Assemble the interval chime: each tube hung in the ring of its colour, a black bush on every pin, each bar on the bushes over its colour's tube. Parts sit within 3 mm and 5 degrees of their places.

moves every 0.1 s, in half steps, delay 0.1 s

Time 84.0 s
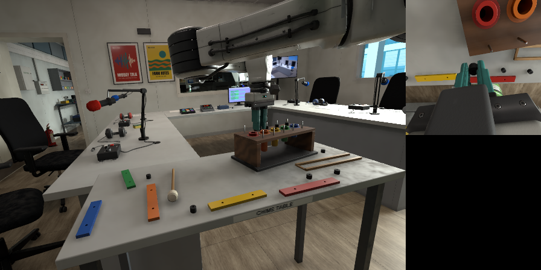C515 R553543428500600500590500544017e499485366

R569490556e550492574
R555506547e540504554
R534518528e528510533
R517522513
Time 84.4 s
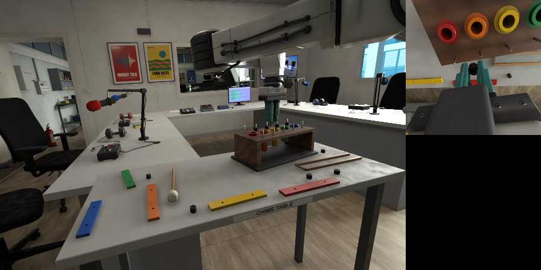C515 R568542441500600500590500544017e511484384

R507514503
hold
hold
hold
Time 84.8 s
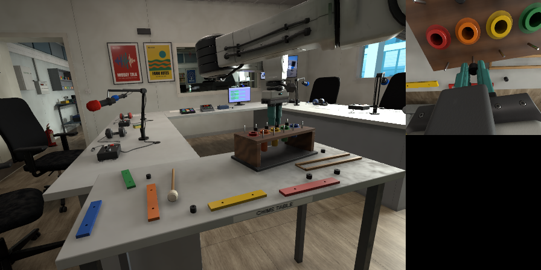C515 R570544442500600500590500544017e511485384

hold
R500504500
R500510500
R500518498
R500524498
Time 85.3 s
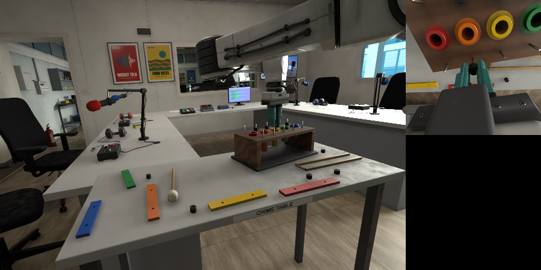C515 R570546442500600500590500544017e511486384

R500530500
R500532500
R500528500
R500520500500500500515
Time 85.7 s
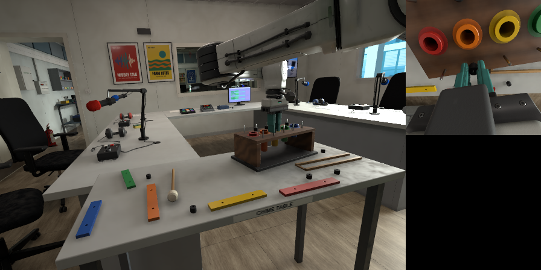C515 R570553442500600500590500544017e512491384

R500510500
R500504500
hold
hold
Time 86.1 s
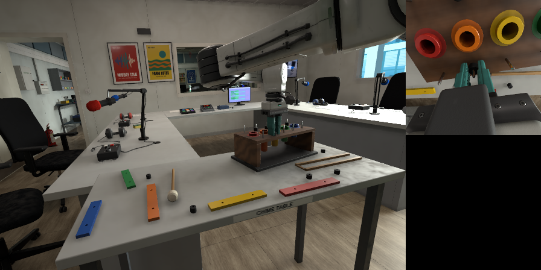C515 R570555442500600500590500544028e512491383

hold
hold
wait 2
R505482493e496486499
R511466482e494474499
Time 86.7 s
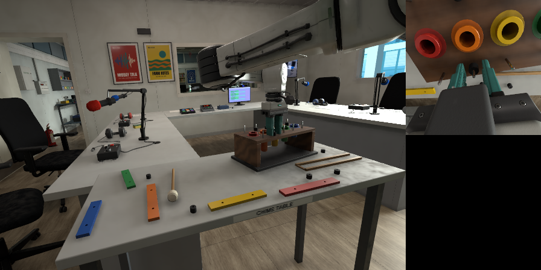C515 R570554442500600500590500544032e512491383

R523468457
R535482435
R542502419
R545518412e494516489
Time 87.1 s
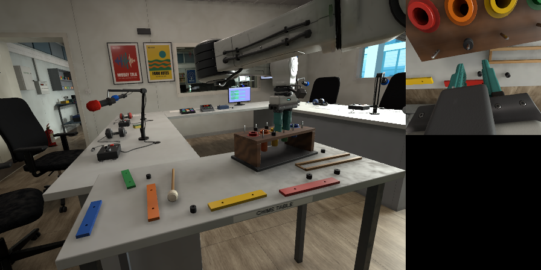C515 R577550429500600500590500544032e509489381

R547534414e499520494
R544544421
R538560430
R530572444
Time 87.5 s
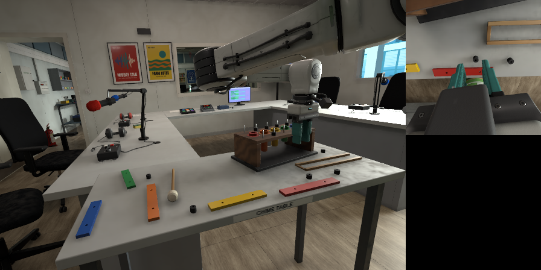C515 R586559412500600500590500544032e510496380

R520572464
R512564479e507536495
R504548491
R501530496
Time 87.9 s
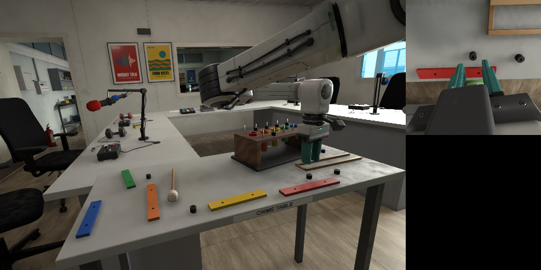C515 R589572407500600500590500544032e512503379

R500514498
hold
hold
hold
R500508500
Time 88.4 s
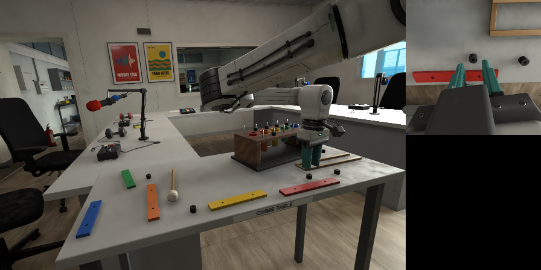C515 R589575406500600500590500544032e512505378

R500518500
R500528500
R498534500
R500532500
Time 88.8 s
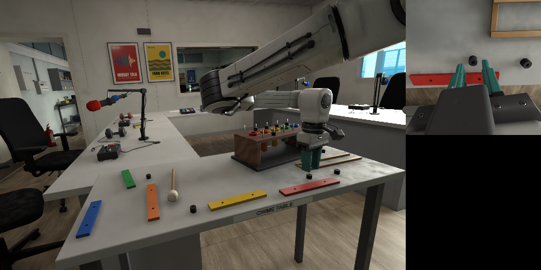C515 R589579406500600500590500544032e512508378

R502524500500500500468
R500516500
R500510500
R500506500
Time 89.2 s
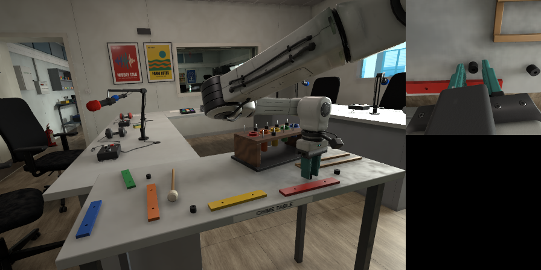C515 R589585406500600500590500544032e513511377

hold
hold
hold
hold
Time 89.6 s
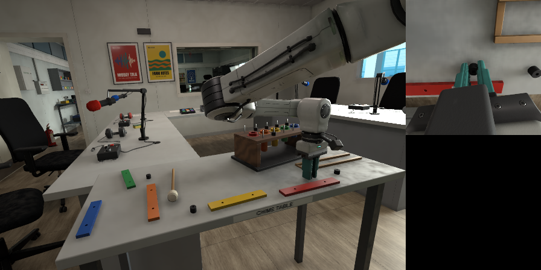C515 R589585407500600500590500544017e513511377

hold
R500478502e495484505
R499456506e494472509
R497432517e492460514
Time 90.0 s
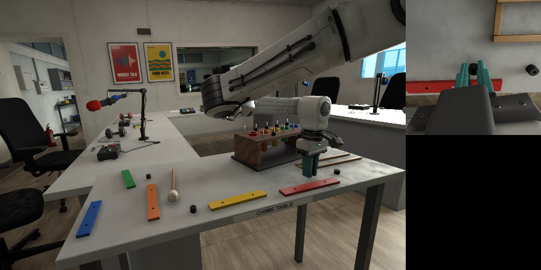C515 R589581407500600500590500544017e513508378

R495418529e495452519
R494412544e498448523
R494414554e502450524
R492420565e507452525
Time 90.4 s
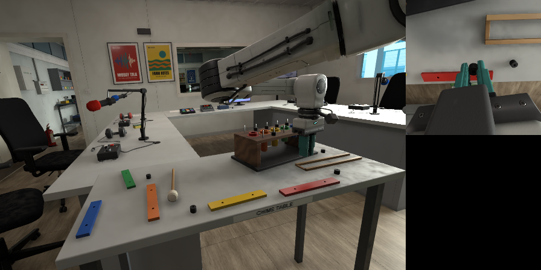C515 R587563416500600500590500544017e512498382

R491426571e511452526
R490432577
R490436581
R489444583
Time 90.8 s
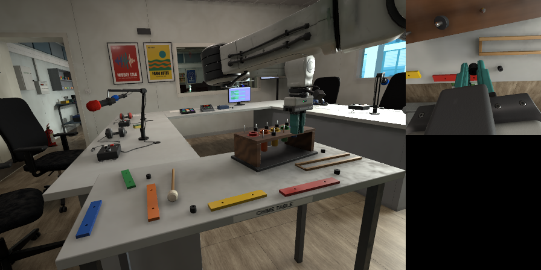C515 R585547432500600499590500544017e516488388

R488452581
R489474571e525478526
R492498558e522490520
R496516535
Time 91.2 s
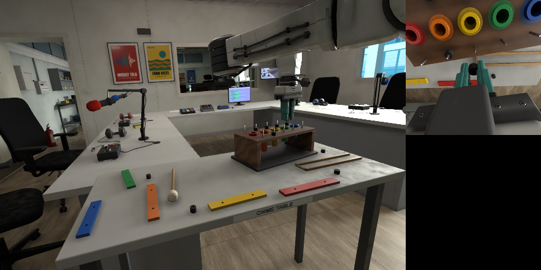C515 R583541448500600499590500544017e521484394

R499520514
R499514504
hold
hold
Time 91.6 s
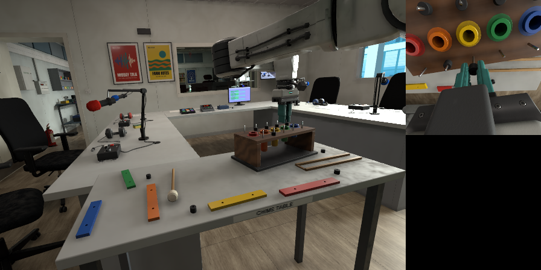C515 R583544450500600500590500544017e522485394

R500500498
hold
R500506498
R502512498
R502518500
R500522500
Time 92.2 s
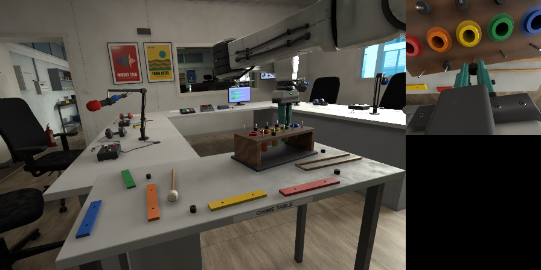C515 R583546450500600500590500544017e522487394

R500530500
R500534498
R500530498
R500520500500500500515
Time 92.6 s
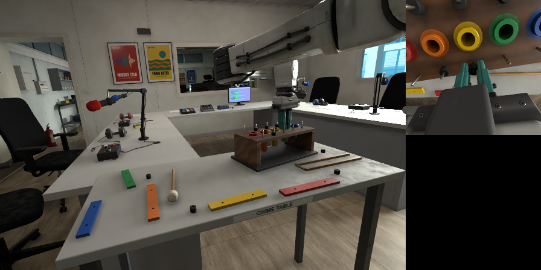C515 R583552450500600500590500544017e522490394

R500512500
Re500494502
R500500500
hold
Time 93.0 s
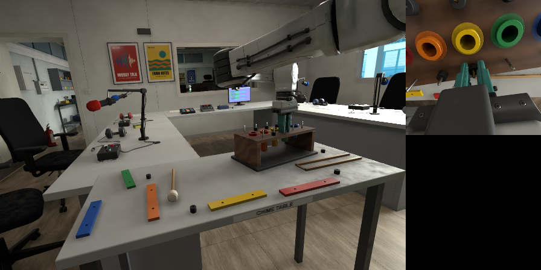C515 R583555450500600500590500544017e522491394

hold
hold
hold
hold
R503478495
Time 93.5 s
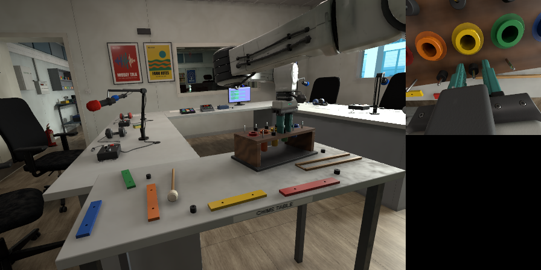C515 R583555450500600500590500544032e522491394

R508458490
R522448476
R539452458
R556474437e505490505
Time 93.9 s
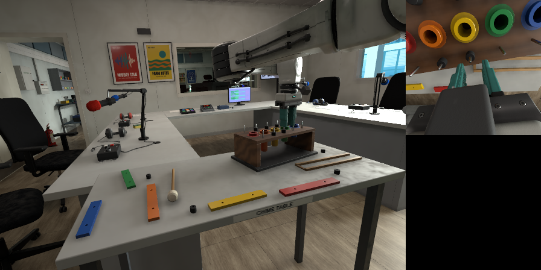C515 R587545444500600500590500544032e522487394

R566500427e512498510
R569522422
R569534424
R566544427
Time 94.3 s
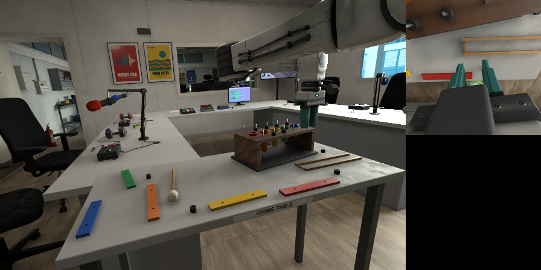C515 R602549428500600500590500544032e526490397

R563554432e533538516
R554568439e533542512
R546576449e532548508
R532576464e525548502
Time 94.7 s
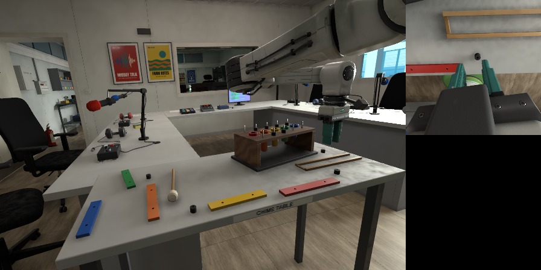C515 R613561417500600500590500544032e531496399

R520568478e516540497
R510550490
R504532497
R500516498
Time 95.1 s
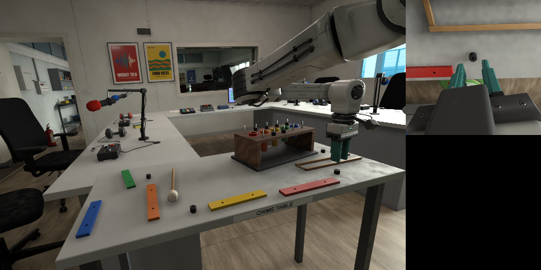C515 R617575412500600500590500544032e536506399

hold
hold
hold
R500506500
R500518500
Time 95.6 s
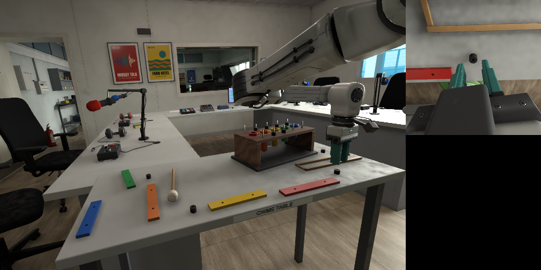C515 R617576412500600500590500544032e536506399

R500528502
R498534502
R498532500
R500524498500500500468
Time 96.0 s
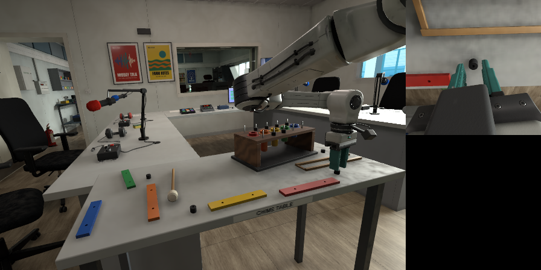C515 R616582413500600500590500544032e536509398

R502516500
R500510500e502500502
R500504500
hold
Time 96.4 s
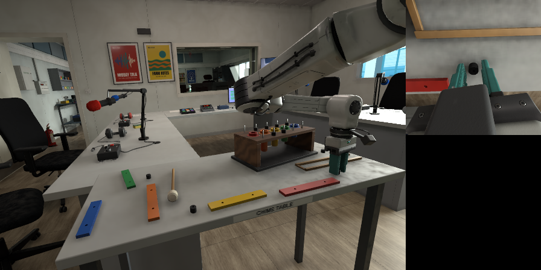C515 R616585413500600500590500544026e537511397

hold
hold
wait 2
R498478502
R497454507
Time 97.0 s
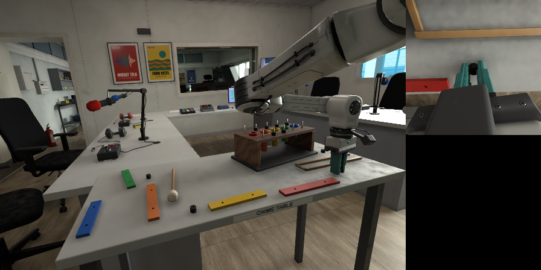C515 R616585413500600500590500544017e537511398

R491430518e485460509
R486416533e484446511
R478412547e483444509
R474416558e485448507
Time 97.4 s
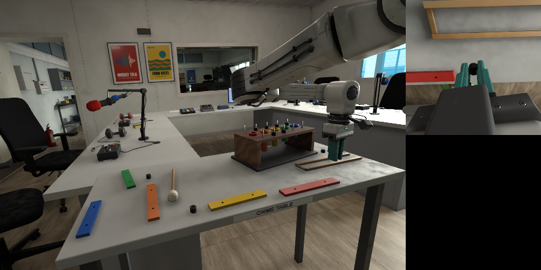C515 R614569418500600500590500544017e534500400

R468422567e482450503
R467428573e489452504
R465434578e491454504
R464438582
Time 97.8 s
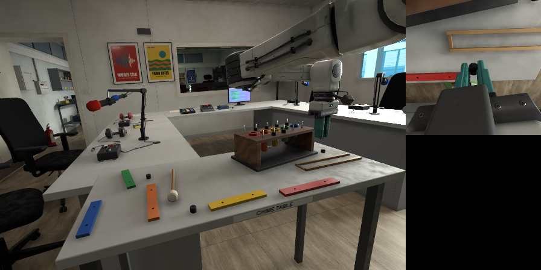C515 R607552433500600499590500544017e531490401

R463444584
R462452582
R465474574
R472498560
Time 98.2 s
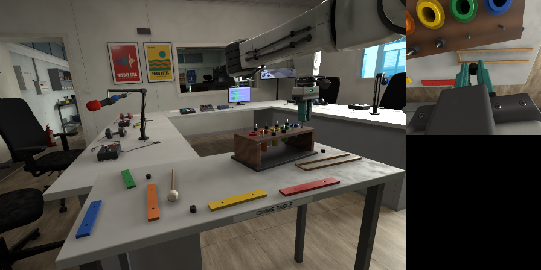C515 R600542448500600499590500544017e532485402

R484514537e507502503
R493520516e502500502
R497516505e502504502
hold
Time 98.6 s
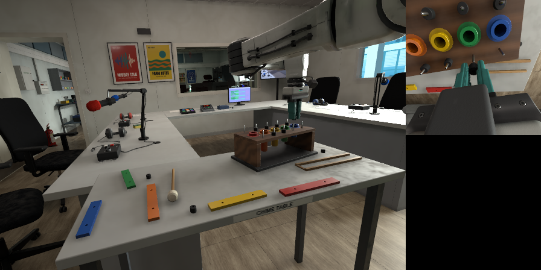C515 R596544457500600499590500544017e534485403

hold
hold
hold
hold
R502504498
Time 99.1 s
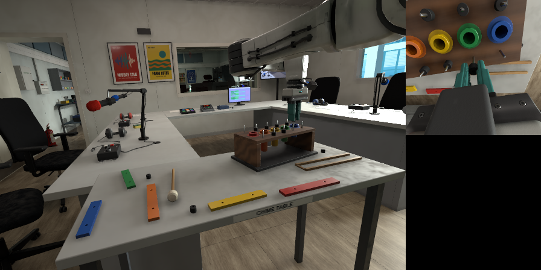C515 R596544457500600500590500544017e534485403

R502510498
R500516500
R500522500
R502530500
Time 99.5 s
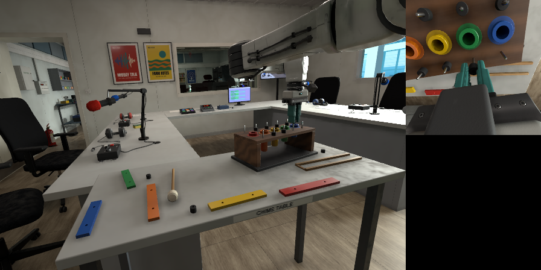C515 R596548457500600500590500544017e534487403

R502534500
R500528498
R500520498500500500515
R500512500
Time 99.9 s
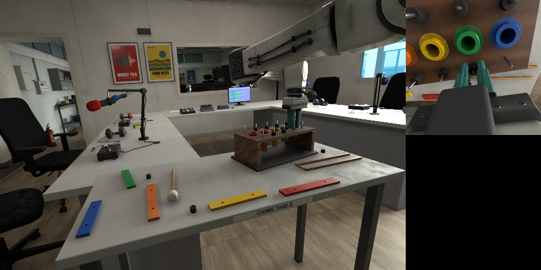C515 R596553457500600500590500544017e534490403

hold
hold
hold
hold
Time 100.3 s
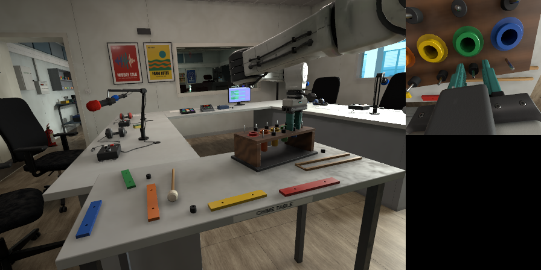C515 R596555457500600500590500544032e535491403

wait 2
R500478498
R495456495e489472498
R478442480e469464485
R457442465e450470471
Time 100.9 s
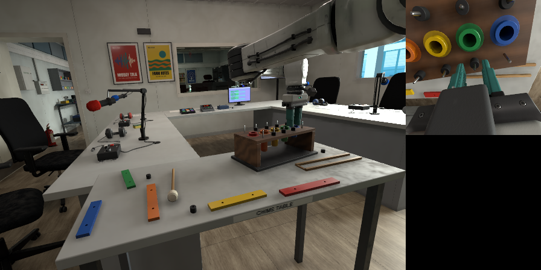C515 R595549456500600500590500544032e534488402

R438454448e433476455
R425472436e419486438
R418488432e420496429
R418498432e425502424
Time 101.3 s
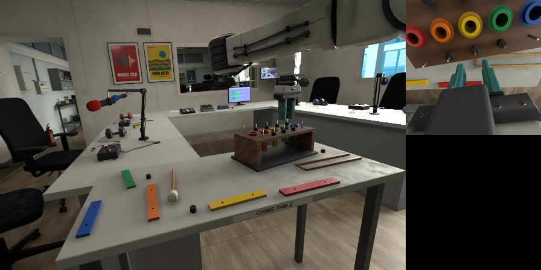C515 R578540443500600500590500544032e516483389

R418508430e430510419
R418510430e433508413
R418516432e438508408
R418518432500500500500e446508404
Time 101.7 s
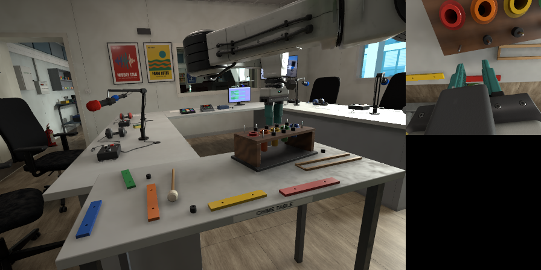C515 R563542429500600500590500544032e504484375

R418518432e451508399
R420520431e459512398
R421520433e467508398
R421522433e473506395
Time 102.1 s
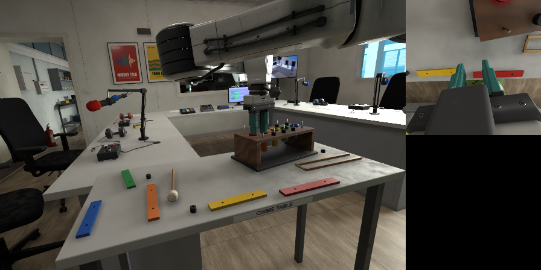C515 R545546414500600500590500544032e494487353

R418522432e481506394
R418522432e486504391
R421524433e493502394
R421526433
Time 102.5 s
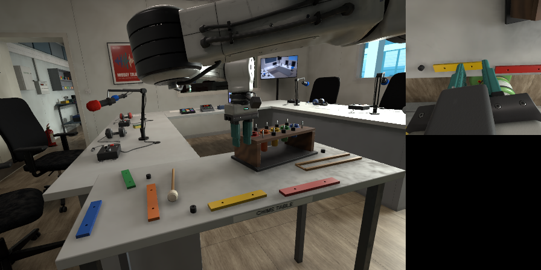C515 R525552398500600500590500544032e489488324

R421528433
R421530435
R421532435e515502414
R423536435
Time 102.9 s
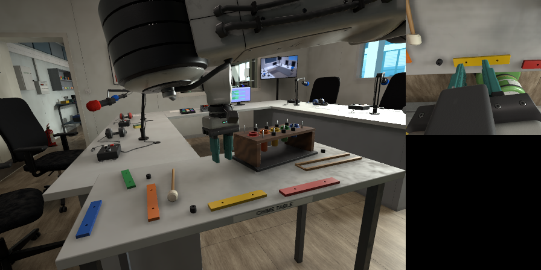C515 R508559383500600500590500544032e491490303

R425542436
R430546442
R442548452
R459548465e513516473
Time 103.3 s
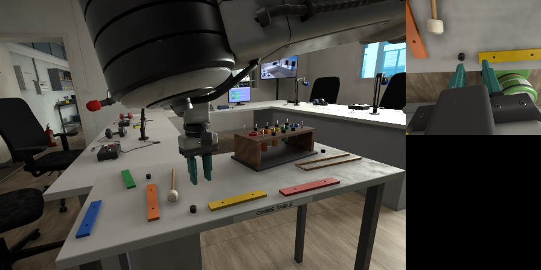C515 R493569371500600500590500544032e496494290

R478542480e508512486
R490528492
R496514499
hold
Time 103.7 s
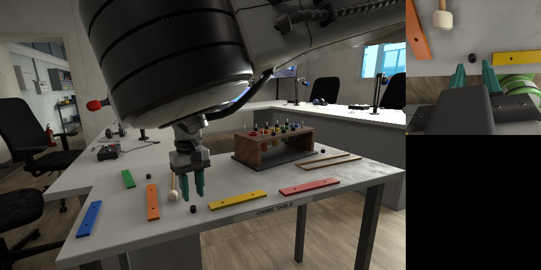C515 R490575368500600500590500544032e497496288

hold
hold
R500508500
R500518498
R500528500
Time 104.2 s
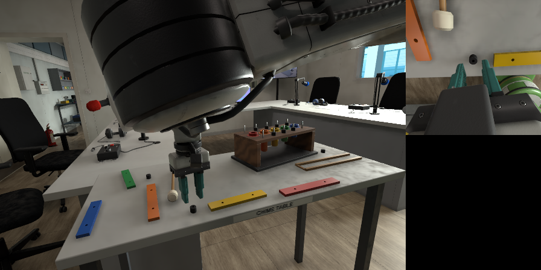C515 R490577368500600500590500544032e498497288

R500534500
R500530500
R500522500500500500468
R500516500
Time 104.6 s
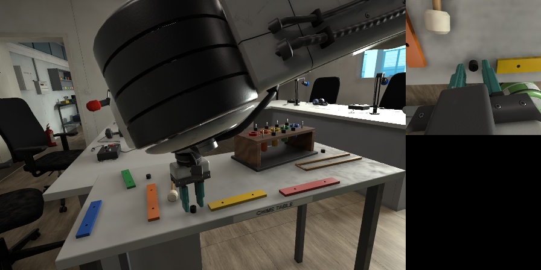C515 R490584368500600500590500544032e498501289

R500512500
hold
hold
hold
